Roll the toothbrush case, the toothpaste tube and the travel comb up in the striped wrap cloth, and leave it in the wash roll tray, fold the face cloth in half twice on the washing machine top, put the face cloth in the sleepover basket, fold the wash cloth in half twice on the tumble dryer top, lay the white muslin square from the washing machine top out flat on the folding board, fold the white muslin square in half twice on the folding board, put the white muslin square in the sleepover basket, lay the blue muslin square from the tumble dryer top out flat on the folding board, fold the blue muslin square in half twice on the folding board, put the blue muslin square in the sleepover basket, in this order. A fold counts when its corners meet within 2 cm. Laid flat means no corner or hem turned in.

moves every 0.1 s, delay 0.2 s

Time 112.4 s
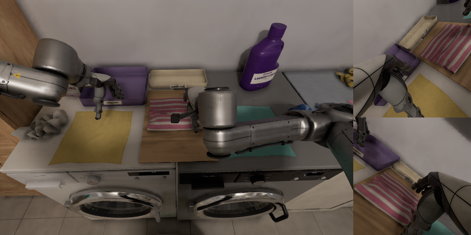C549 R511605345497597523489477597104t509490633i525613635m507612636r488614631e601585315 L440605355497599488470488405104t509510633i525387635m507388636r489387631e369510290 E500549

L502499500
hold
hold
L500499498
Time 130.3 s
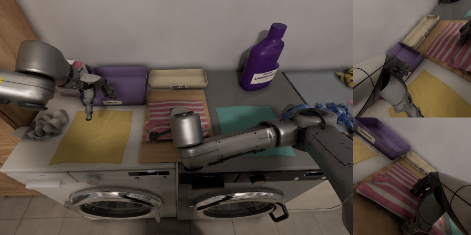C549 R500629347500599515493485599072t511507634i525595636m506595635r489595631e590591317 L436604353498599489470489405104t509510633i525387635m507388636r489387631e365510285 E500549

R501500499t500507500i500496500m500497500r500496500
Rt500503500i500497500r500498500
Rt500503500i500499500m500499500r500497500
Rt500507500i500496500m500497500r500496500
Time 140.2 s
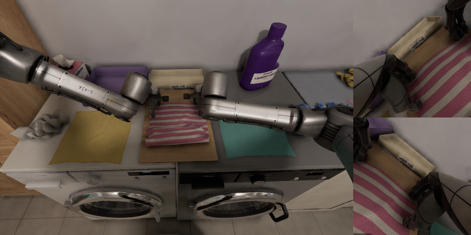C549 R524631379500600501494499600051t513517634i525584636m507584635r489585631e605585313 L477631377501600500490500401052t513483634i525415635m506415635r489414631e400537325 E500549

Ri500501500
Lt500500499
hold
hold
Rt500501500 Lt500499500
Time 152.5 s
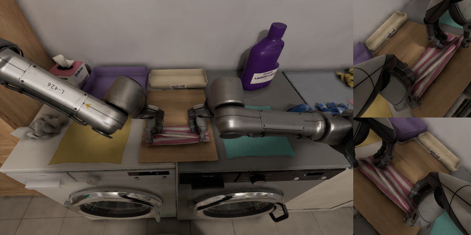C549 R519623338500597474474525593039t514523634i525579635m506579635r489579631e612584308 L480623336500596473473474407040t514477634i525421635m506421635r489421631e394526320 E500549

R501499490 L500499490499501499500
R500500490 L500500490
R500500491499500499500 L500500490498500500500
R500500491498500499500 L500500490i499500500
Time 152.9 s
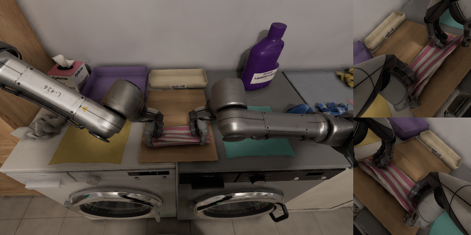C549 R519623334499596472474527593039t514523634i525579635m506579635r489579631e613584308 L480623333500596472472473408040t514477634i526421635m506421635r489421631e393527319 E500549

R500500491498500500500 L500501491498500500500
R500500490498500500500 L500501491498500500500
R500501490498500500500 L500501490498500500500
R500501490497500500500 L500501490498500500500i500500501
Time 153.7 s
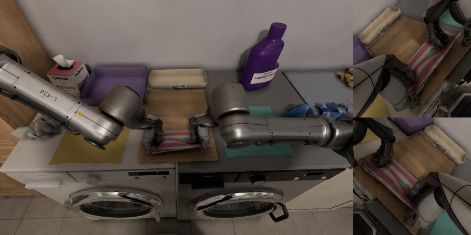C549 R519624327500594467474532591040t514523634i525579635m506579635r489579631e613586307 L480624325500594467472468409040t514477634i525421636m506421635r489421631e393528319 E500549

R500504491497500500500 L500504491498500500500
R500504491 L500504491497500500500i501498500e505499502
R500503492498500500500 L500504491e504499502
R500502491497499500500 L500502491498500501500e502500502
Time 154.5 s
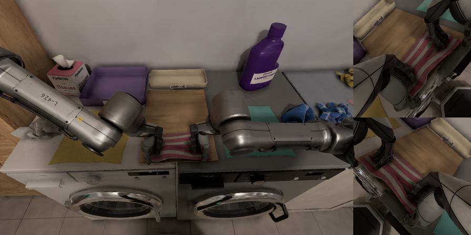C549 R519627320500592461473538589039t514523634i525579635m506578635r489579631e613588305 L480627319500592460473462412039t514477634i525423635m506421635r489421631e393529320 E500549

hold
R500499499 Li501495500
hold
hold
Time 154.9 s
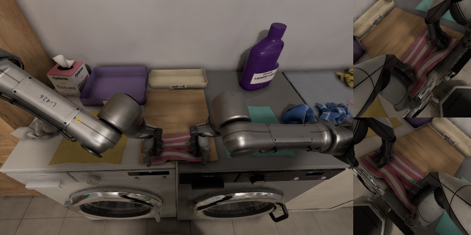C549 R519627318500591459473539588040t514523634i525579635m507579635r489579631e613589305 L480627317501592460473461412039t514477634i525423636m506421635r489421631e393530320 E500549

Li500495501
Rm500501500
L500501499
hold
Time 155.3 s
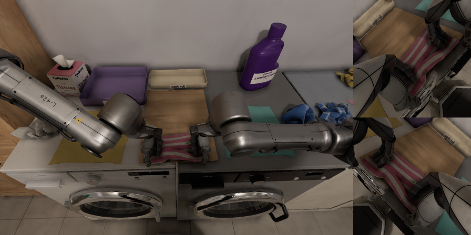C549 R519627318500591459473539588040t514523634i525579635m507579635r489579631e614588305 L480627317501591460473461412039t514477634i525422635m506421635r489421631e393530320 E500549

Rm499500500 Li501495501
hold
hold
Rm500500501 Li501494501
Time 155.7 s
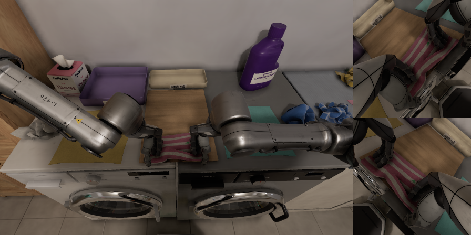C549 R519627318500591459473539588040t514523634i525579635m506579635r489579631e614588305 L480627317501591460473461412039t514477634i525422635m506421635r489421631e393530320 E500549

Re501492504
Re504475510
Re506460514
Re505455514
Rm501500499e502456513
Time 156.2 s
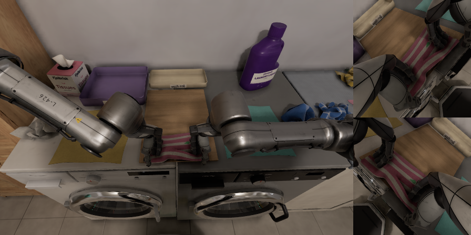C549 R519627318500591459473539588040t514523634i525579635m506579636r489579631e614583307 L480627317501592460473461412039t514477634i525422636m506421635r489421631e393530320 E500549

Re500456512 Li500494500
Re497457511
R500494500e496459510 L500497499e507485502
R499487501e492445511 L501488500e522454501
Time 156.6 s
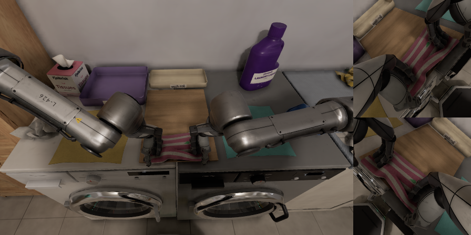C549 R519627318500591459474539588039t514523634i525579635m507578635r489579631e616565313 L480627317501591460473461412039t514477634i525422635m506421635r489421631e393530320 E500549

R498484501500499500500e480416513 L499483502500501500500e529438497
R503486501501499500500e469396509 L495484503i500502500e523447493
R508488502502500500500e469407499 L491488504501500500500i500504500e513463492
R510488504e475429493 L489490504502500500500i500505500e508472491
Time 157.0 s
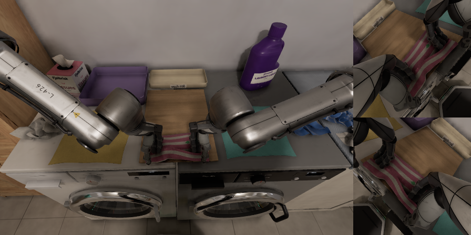C549 R518623319500591459473539588040t514523634i525579635m507579635r489579631e611540317 L480623317500591459472461412042t514477634i525416636m506421635r489421631e400515319 E500549

R512488505502500500500e477442489 L487489506502501501500e505474489
R515487505503499500500e480449486 L486487507503502501500e502474486
R517487505503499500500e488460485 L485486507503501500500e500475485
R516487506503499500500t500498500i500502500m499502500r500502500e496471485 L484487507503501500500t500502500i500498500m500499500r500499500e497478485
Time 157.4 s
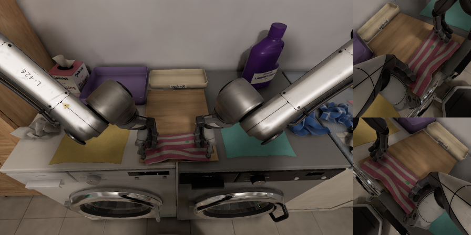C549 R523619321500592462473537589040t514523634i525579635m507579635r489579631e601507316 L476619320500592461471463412040t514477634i525421636m506421635r489421631e404501315 E500549

R516489507503499500500t500497500r500503500e505483487 L482490507502502500500t500503500i500497500m500497500r500497500
R516492507502498500500t500498500r500502500e512493488 L481493508502502500500t500501500i500499500m500499500r500499500e480498487
R517493507502498500500t499496500i500504500m500504500r500504500e520501488 L480495508502502499500t499504500i500497500m500496500r500496500e473506487
R518494508503498500500t500498500i500502500m500502500r500502500e525506487 L479496507503502499500t500501500i500499500m500499500r500499500e471509486
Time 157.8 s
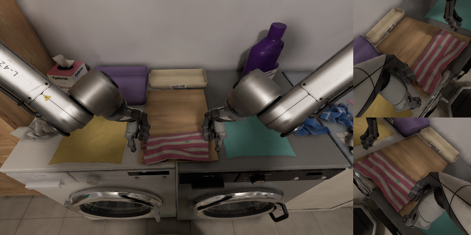C549 R530614324500594466471532590043t514522634i525580635m506580635r489581631e599494309 L469614324499594465469467411043t514479634i525420636m506420635r489419631e401493309 E500549

R518495508503497501500t499496500i500504500m500504500r500504500e526508486 L479495506503502500500t499504500i500496500m500496500r500496500e472509485
R517496506502497501500t499494500i500506500m500506500r500506500e523509487 L482495506502502500500t499506500i500493500m500494500r500494500e476508486
R511497503 L489498503i500494500e487505492
R504499501501500500500i500503500 Le497502499
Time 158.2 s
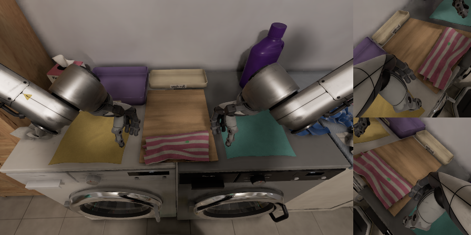C549 R537611328500595470467529590049t513519634i525583635m506583635r489584631e610496303 L460612327500595469466470411048t513481634i525417636m506417635r489417631e389496302 E500549

hold
L500499500
R496499498t500502500i500498500m500498500r500498500 L499499500
R484499496498502499500t500505499m500499500e485501513 L495498500501500500500
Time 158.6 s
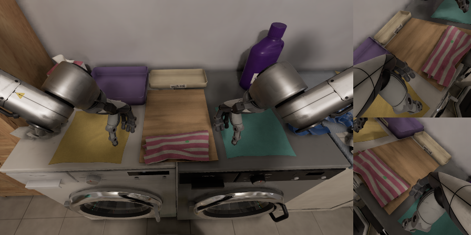C549 R540611329500596471466527590059t512513634i525589635m506589635r489589631e614497301 L457611329499595469465471411059t512487635i525412636m506411635r489411631e385497300 E500549

R472499494496505498500t501509499i500496500m500498500r500496500e474502522 L491497502e491502494
R466500494495506497500t500502500m500498500e465499525 L488497503e489503492
R464500495495506497500t500501500m500499500r500496500e459495523 L487498504e490503492
R465499495496506497500t500507500i500495500m500497500r500497500e456493520 L488497503e490503491
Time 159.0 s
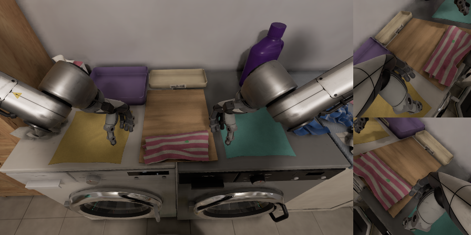C549 R534611328500595468470530590053t513518634i525586635m506587635r489587631e608498305 L455611329499595470465471411059t512487635i525412636m506411635r489411631e382497298 E500549

R466499494496506498500t500502500i500497500r500497500e456492517 L489496503e490502492
R467499493496506498500t500502500i500496500m500495500r500496500 L489496503501500500500e491502492
R466500495496505498500i500497500m500495500 L489497503e491503492
R467505498496505498500m500496500 L489498503e492503493
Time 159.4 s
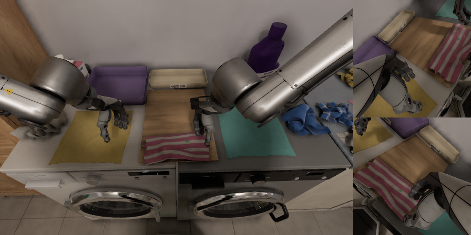C549 R519611325501592461479538590044t514523634i525581635m506584635r489583631e591495313 L450610331500595470465471411059t512487635i525412636m506411635r489411631e378498294 E500549

R469511500496504498500t500504500i500498500m501500500 L489497503e492503493
R470515501496504499500t500500501i500499500m500499500 L489497503e491502492
R474515502497503499500t500503500i500498500 L490497503e493503493
R485509501t500499500i500501500 Le496501497
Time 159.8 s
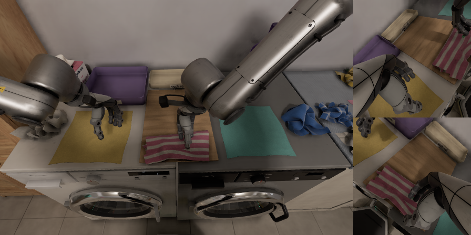C549 R505613325501589455487545589040t514523634i525578635m506580635r489580631e573494319 L445609333500595470465472411059t512487635i525412636m506411635r489411631e374500290 E500549

R496503499500501500500i500501500
L502499499
Rt500499500
hold
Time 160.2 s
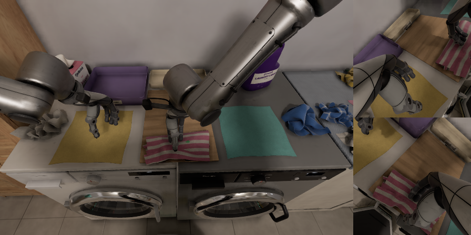C549 R498617325501588452491548587039t514524634i525578635m506579635r489580631e564497322 L443608334500596470465472410059t512487635i525412636m506411635r489411631e372501287 E500549

hold
R501500499
R502502499
R502503499
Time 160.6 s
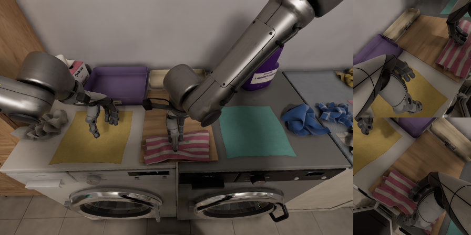C549 R498617325501588452491547588040t514523634i525578635m506579635r489580631e564498322 L443608334500596470465472411059t512487635i525412636m506411635r489411631e372501288 E500549

R502503499
R501503499
R501504499
R501504499
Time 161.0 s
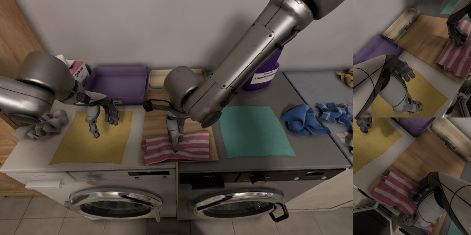C549 R498619325501588452491547588040t514523634i525578635m506579635r489580631e564499323 L443608334500596470465472411059t512487635i525412636m506411635r489411631e372501288 E500549

R501504499
R501499499
hold
hold
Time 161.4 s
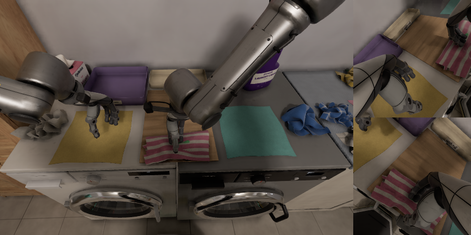C549 R498620325501588453491547588038t514523634i525577635m506577634r489580631e564500323 L443608334500596470465472410059t512487635i525412636m506411635r489411631e372501288 E500549

hold
hold
hold
hold
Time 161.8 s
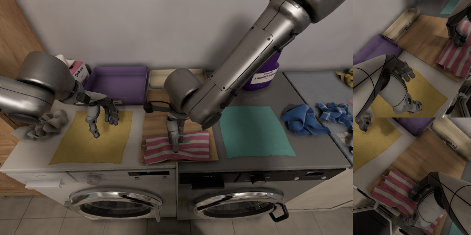C549 R498620325501588453491547588039t514523634i525578635m506579635r489580631e564500323 L443608334500596470465472411059t512487635i525412636m506411635r489411631e372501288 E500549

R501500498i500501500
hold
R501500500
R501500503
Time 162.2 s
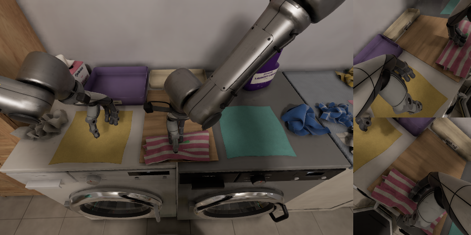C549 R498620325501588453491547588039t514523634i525578635m506579635r489580631e564500323 L443608334500596470465472411059t512487635i525412636m506411635r489411631e372501288 E500549

R501500504
R501500504i501502501
R501500504i500501500
R501500504
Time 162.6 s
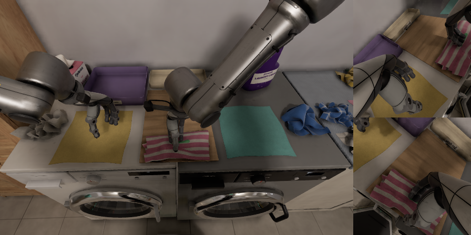C549 R498620327500588452491547588040t514523634i525579635m506579635r489580631e564500323 L443608334500596470465472410059t512487635i525412636m506411635r489411631e372501288 E500549

R501500504i500499500
R501500504
R501500504
R501500504
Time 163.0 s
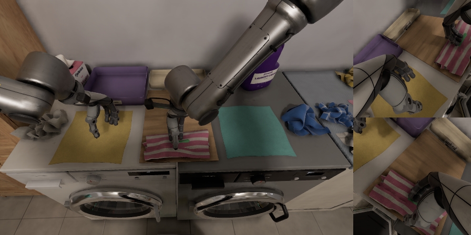C549 R498620329501588452491548587040t514523634i525579635m506579635r489580631e564500323 L443608334500596470465472411059t512487635i525412636m506411635r489411631e372501288 E500549

R501500504
R502500504
R502500504
R501500504500500501500
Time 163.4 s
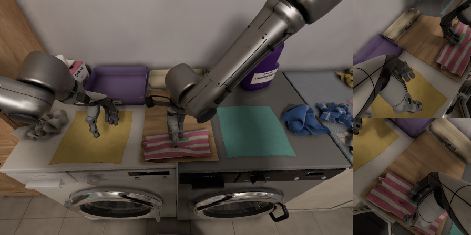C549 R498621331501588452491548587040t514523634i525578636m506579635r489580631e564501324 L443608334500596470465472411059t512487635i525412636m506411635r489411631e372501288 E500549

R500500504
R501500504
R501500503
R501500503
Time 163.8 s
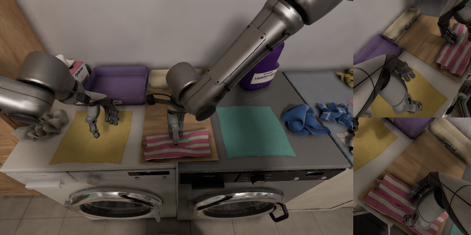C549 R498621333500588452490548587040t514523634i525578636m506579635r489580631e564502324 L443608334500596470465472411059t512487635i525412636m506411635r489411631e372501288 E500549

R501501504
R501501504
R501500504
R501500504
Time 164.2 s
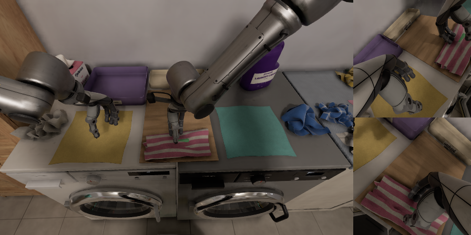C549 R498622335500588452490548587040t514523634i525578636m506579635r489580631e564502324 L443608334500596470465472410059t512487635i525412636m506411635r489411631e372501288 E500549

R501500504
R501500503
R501500502
hold
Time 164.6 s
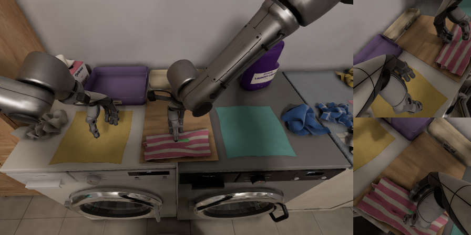C549 R498622337500588452490548587040t514523634i525578636m506579635r489580631e564503324 L443608334500596470465472411059t512487635i525412636m506411635r489411631e372501288 E500549

hold
hold
hold
hold
hold
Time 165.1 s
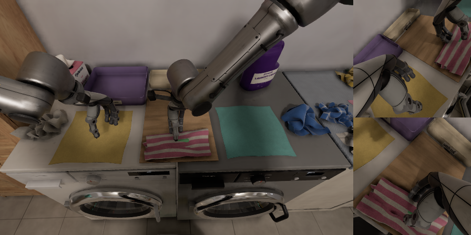C549 R498622338500588452490548587040t514523634i525578636m506579635r489580631e564503325 L443608334500596470465472411059t512487635i525412636m506411635r489411631e372501288 E500549

hold
hold
hold
hold
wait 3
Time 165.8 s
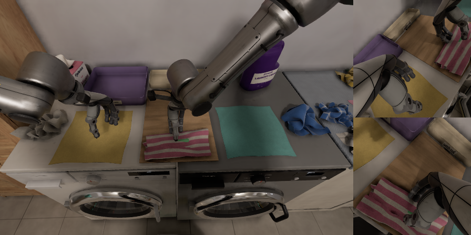C549 R498622338500588452490548587040t514523634i525578636m506579635r489580631e564503325 L443608334500596470465472411059t512487635i525412636m506411635r489411631e372501288 E500549

hold
hold
hold
hold
hold
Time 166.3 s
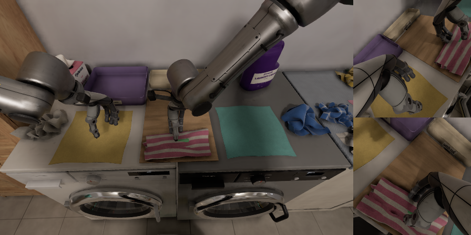C549 R498622338500588452490548587040t514523634i525578636m506579635r489580631e564503325 L443608334500596470465472411059t512487635i525412636m506411635r489411631e372501288 E500549

hold
hold
hold
hold
R502497498506500499500t500499500i500501500m500501500r500501500
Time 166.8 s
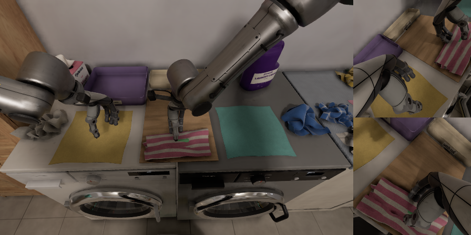C549 R498622338500588452490548587040t514523634i525578636m506579635r489580631e564503325 L443608334500596470465472411059t512487635i525412636m506411635r489411631e372501288 E500549

R502495496513501499500t500498500i500502500m500502500
R502494495515501500500
R502495495515501500500r500501500
R502496495515501500500t500499500i500501500m500501500r500502500
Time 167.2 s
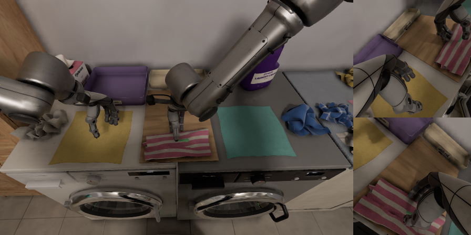C549 R499621337501593463491537593042t514522634i525580636m506580635r489580631e565502324 L443608334500595470465472411059t512487635i525412636m506411635r489411631e372501288 E500549

R502497495515501500500t500499500i500501500
R501498495515500500500t500498500i500502500m500502500e496510505
R501500495515500500500m500501500e493512506
R501501494515500500500t500498500m500501500r500501500e496521508
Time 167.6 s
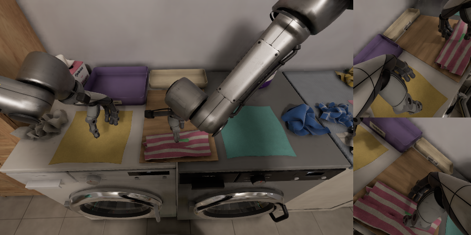C549 R499620337501599484493516598045t514521634i525581636m506581635r489582631e566505325 L443608334500596470465472411059t512487635i525412636m506411635r489411631e372501288 E500549

R501502495516500500500i500501500m500501500e499529511
R501502495516500500500t500498500i500501500m500502500r500502500e499534512
R501502494515500500500i500501500e497536511
R500502494515500500500i500502500r500502500e496538510
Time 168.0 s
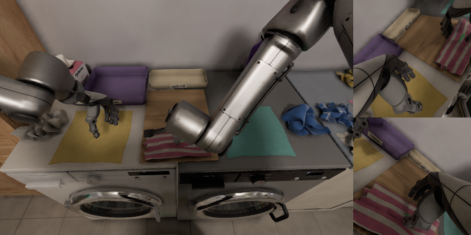C549 R499620336501600507493493600048t513519634i525583636m506583635r489583631e565512328 L443608334500596470465472410059t512487635i525412636m506411635r489411631e372501288 E500549

R500502495515500500500t500499500m500501500e493537508
R501502497510500500500e496525505
R501501498
hold
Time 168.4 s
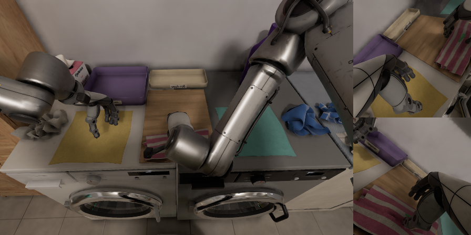C549 R499620335501596527492473596051t513517634i525585636m506585635r489585631e563527332 L443608334500596470465472410059t512487635i525412636m506411635r489411631e372501288 E500549

hold
hold
hold
R502499499
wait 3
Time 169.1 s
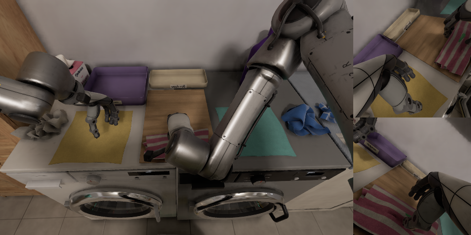C549 R499621335501596528492472596052t513517634i525585636m506585635r489585631e562529333 L443608334500596470465472411059t512487635i525412636m506411635r489411631e372501288 E500549

R501501499t500499500
R501503499
R501504499501500500500i500501500m500501500r500501500
R501504499e503512501
R501504499501500501500t500499500r500501500e505513501
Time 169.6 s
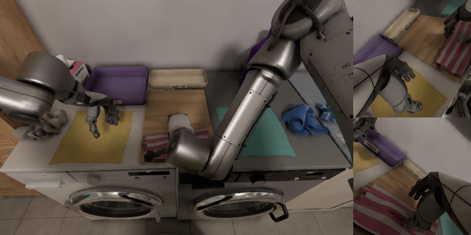C549 R499621335501596528492472596052t513517634i525585636m506585635r489585631e562530333 L443608334500596470465472411059t512487635i525412636m506411635r489411631e372501288 E500549

R501504499501500501500r500501500e504511501
R501502499e500505500
R501501498
hold
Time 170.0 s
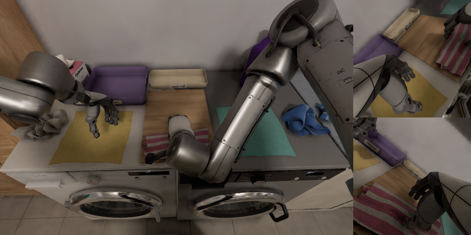C549 R499623335500596529493471595054t513516634i525586636m506586635r489586631e563534333 L443608334500596470465472410059t512487635i525412636m506411635r489411631e372501288 E500549

hold
hold
hold
Rt500497500i500503500m500503500r500503500
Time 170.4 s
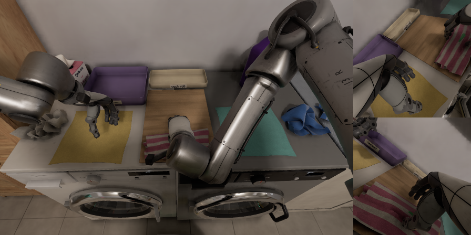C549 R499624335500596530493470595054t513516634i525586636m506586635r489587631e563535334 L443608334500596470465472411059t512487635i525412636m506411635r489411631e372501288 E500549

R500500497501500500500
R500500495m500503500
R501500495t500497500i500503500m500503500r500503500
R501500495501500500500
